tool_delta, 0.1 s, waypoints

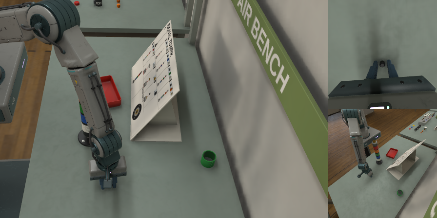R -92 985 598, 0 100 1, -98 0 -22, 26. Base. Camera 1000, 7 72 70, 100 -9 0

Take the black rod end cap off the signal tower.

R500500499500500499505 B500500500
